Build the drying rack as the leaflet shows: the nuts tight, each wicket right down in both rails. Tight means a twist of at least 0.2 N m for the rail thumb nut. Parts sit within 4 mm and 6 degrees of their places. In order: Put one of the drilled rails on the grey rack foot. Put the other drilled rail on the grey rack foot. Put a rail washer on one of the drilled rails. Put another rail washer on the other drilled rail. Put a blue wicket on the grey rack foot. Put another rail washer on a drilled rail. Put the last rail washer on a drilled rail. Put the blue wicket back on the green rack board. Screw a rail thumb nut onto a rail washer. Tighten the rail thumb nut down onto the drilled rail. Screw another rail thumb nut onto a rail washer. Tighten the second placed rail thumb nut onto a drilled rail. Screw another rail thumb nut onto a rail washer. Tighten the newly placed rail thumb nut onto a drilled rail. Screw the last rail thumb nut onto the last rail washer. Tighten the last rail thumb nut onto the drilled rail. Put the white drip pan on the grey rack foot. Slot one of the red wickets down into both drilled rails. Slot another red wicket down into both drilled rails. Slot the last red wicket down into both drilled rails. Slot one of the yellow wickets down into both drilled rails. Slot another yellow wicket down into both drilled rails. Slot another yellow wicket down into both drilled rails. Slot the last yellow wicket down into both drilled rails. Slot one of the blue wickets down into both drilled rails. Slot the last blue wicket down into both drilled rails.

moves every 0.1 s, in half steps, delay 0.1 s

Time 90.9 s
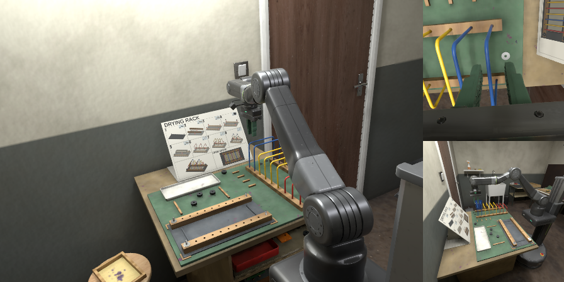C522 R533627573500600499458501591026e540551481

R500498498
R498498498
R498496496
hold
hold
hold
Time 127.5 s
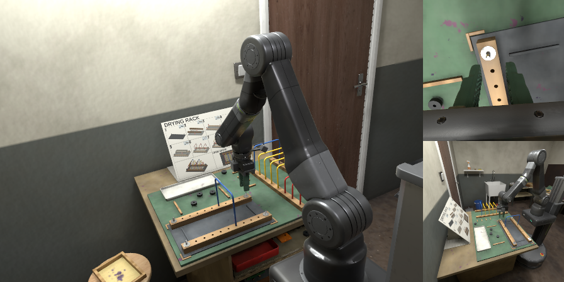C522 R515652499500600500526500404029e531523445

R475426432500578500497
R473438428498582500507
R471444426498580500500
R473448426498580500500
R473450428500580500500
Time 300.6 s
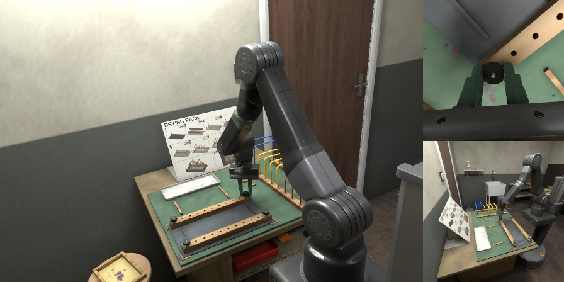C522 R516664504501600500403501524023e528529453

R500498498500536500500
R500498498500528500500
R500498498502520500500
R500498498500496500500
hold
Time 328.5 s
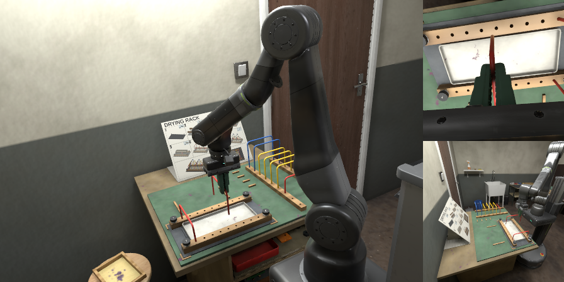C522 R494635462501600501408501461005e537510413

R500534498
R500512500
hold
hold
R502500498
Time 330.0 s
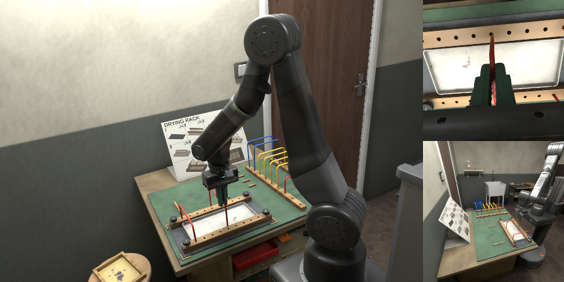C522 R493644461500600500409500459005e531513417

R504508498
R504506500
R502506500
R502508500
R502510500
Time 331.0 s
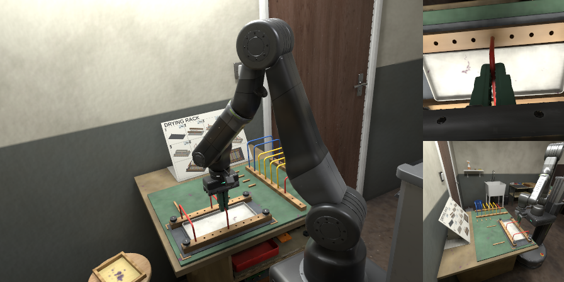C522 R494650461501600500409501459005e527515419

R502510500
R502510500
R502506498
R502498500
hold
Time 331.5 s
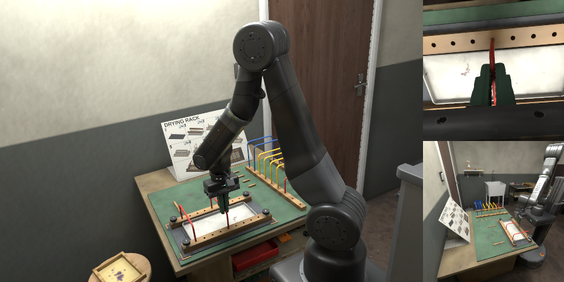C522 R494652461501600501409501459005e525516421

hold
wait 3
R502500498502500500515
hold
R500500498500500500500
hold
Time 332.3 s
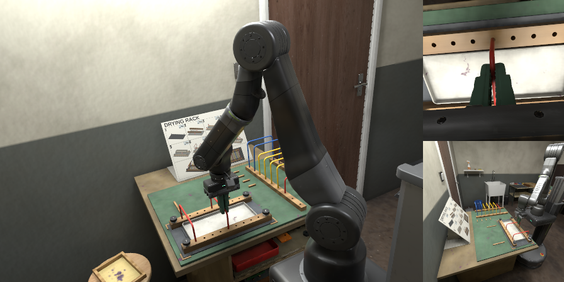C522 R494652461501600501409501459005e525516420

R502498500
hold
hold
R502496500
R502472500500504500500
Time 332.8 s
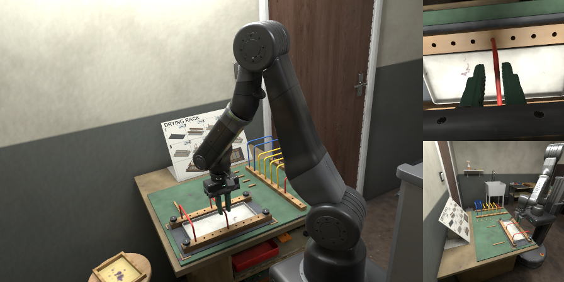C522 R494652461501600501409501459020e525516420

R504444502500510500500
R517418511500524500500
R536406525500540500500
R561420542500552500500
R582444558500556500506
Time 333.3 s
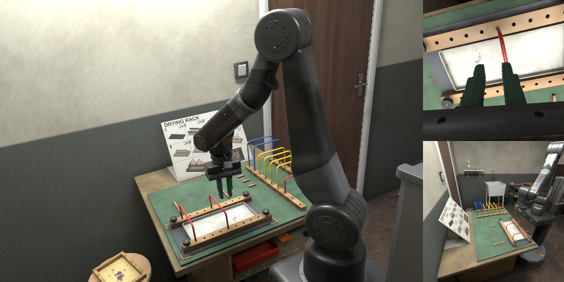C522 R498635464501600501403501476020e539510413

R596472565500554500500
R602490567500552500500
R602500569500552498500
R599502571500552498500
R599502571500550498500
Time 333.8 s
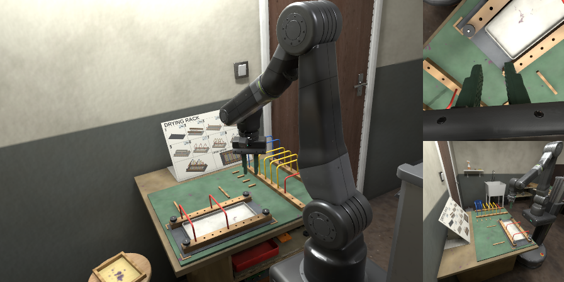C522 R523627482500600500404500527026e549509415

R602502569500550500500
R602508567500552500500
R600516567500556498500
R590536562502560498500
R576554555502560498500
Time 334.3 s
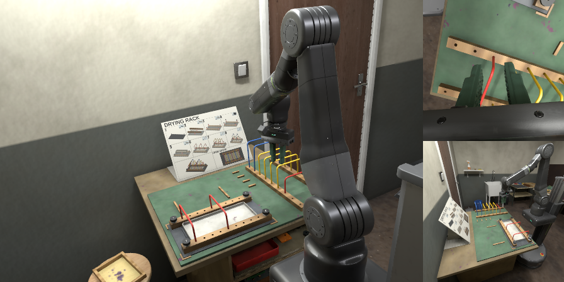C522 R550629501500600499429500570026e553512429

R548560533500546498500
R519554513500528498500
R506532500502514498500
R500510498
R500500498
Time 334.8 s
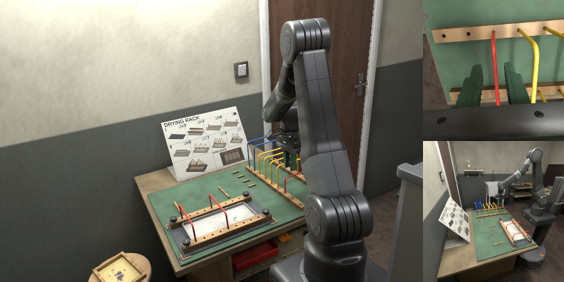C522 R561642509500600499458501591026e555517443

hold
R500504498
R498520498
R498538500
R500544500
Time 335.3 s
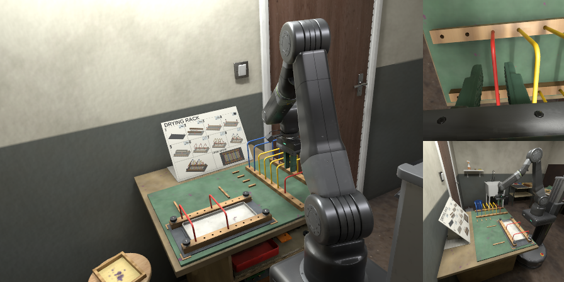C522 R561644509500600500458500591026e554518445

R502540500
R500526498
R498512498
R500504498
R500500498
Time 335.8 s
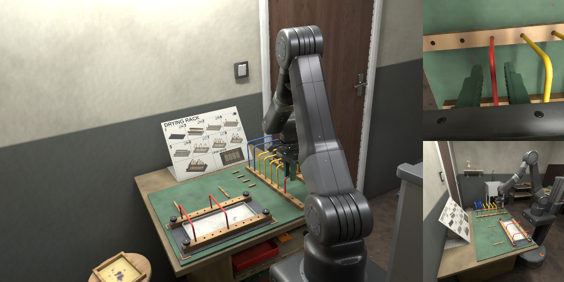C522 R561653510500600500458500591026e553522451

hold
R500498498500500500474
hold
hold
hold
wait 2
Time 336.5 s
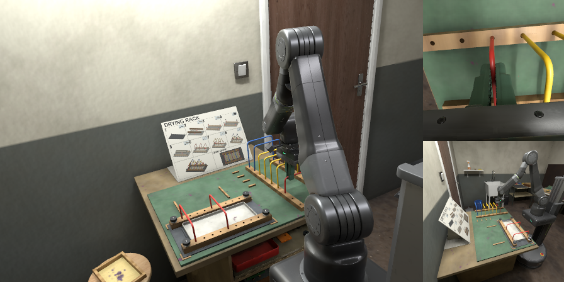C522 R561653510500600500458501591005e553522452

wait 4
R498498496
hold
hold
R498472498
R498442498
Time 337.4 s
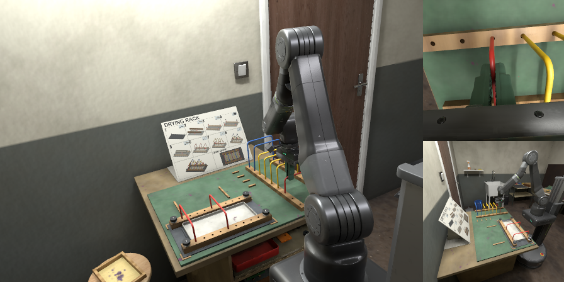C522 R561653509501600500458500591005e553522451

R494414494500494502500
R489398489500486500500
R476394476500472500500
R460402463500456500500
R445428448500440500500
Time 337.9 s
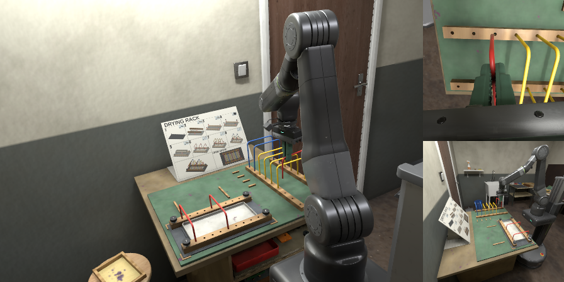C522 R557627506500600500444500583005e555513434

R434454439498428500500
R430476437498422500500
R430492435500420500500
R428502435500420500500
R428510437500420500500
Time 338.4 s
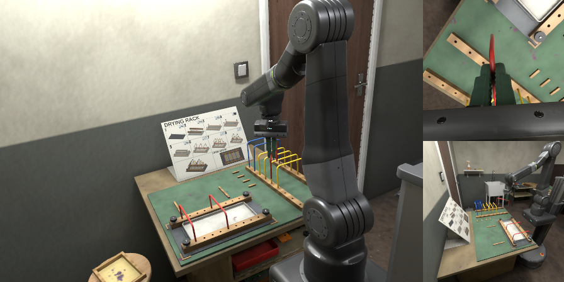C522 R539618489501600501403501526005e554508414

R430532441500422502500
R438556444500428502500
R453582457498446500500
R468596474500464500500
R483582489500482502500
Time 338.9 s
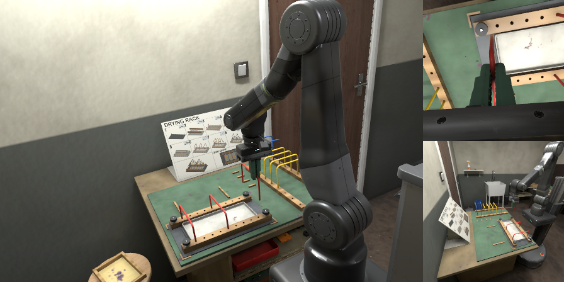C522 R523630475501600501406501467005e550508413

R494558496500494502500
R500532498
R500512498
hold
R502500498
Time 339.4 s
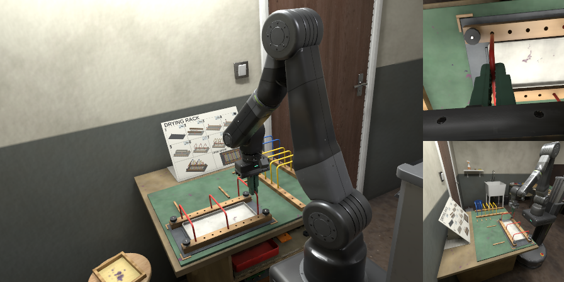C522 R521644474500600500409500459005e542511422

hold
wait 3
R500502500
R500506500
R500508498
R502506498
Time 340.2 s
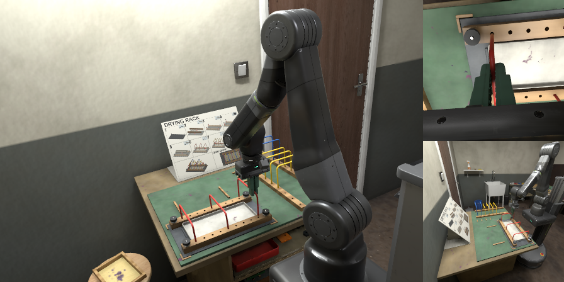C522 R521645474500600500409500459005e541512422

R502506500
R500508500
R498510498
R500510498
R502510500
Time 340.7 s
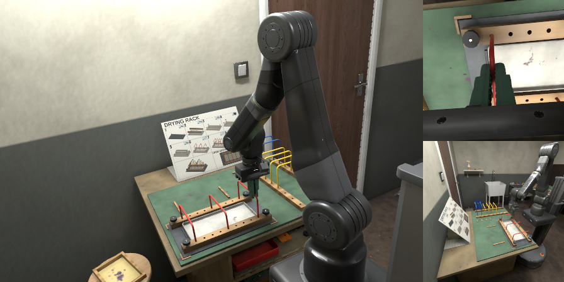C522 R521648474500600500409500459005e540512424

R502510500
R500510498
R500510498
R500510498
R500510498
